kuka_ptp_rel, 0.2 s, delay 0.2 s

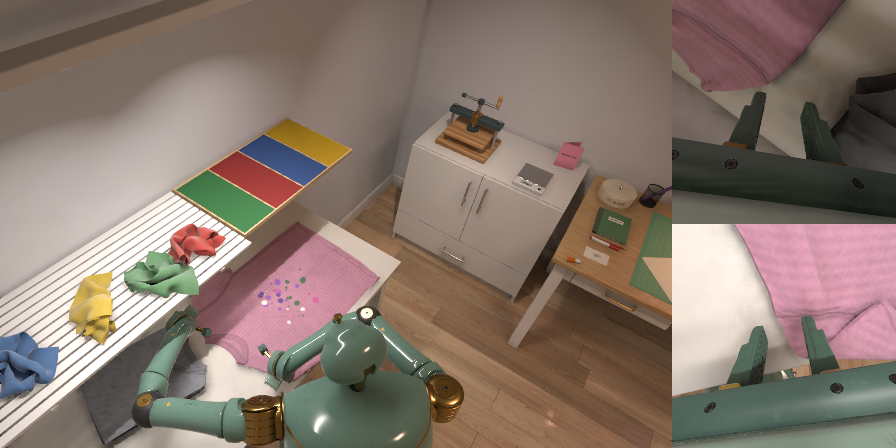R joints 101 -23 -101 92 102 -107 100, 362 180 822, 35 3 -94, 74 -63 25, 36. L joints 59 73 -53 93 73 -56 -89, 616 492 820, 64 6 -77, -62 64 -46, 36. Torso joints 209. Base. Camera -405 225 2302, 69 -16 -70, -15 -99 8

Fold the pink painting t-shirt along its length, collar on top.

R: PTP_REL {A1 3.13, A2 1.33, A3 3.16, A4 0.76, A5 3.00, A6 -0.90, A7 -0.99}
R: GRIP(44.6)
L: PTP_REL {A1 3.20, A2 -0.88, A3 0.48, A4 2.39, A5 1.75, A6 -8.24, A7 3.78}
L: GRIP(43.9)
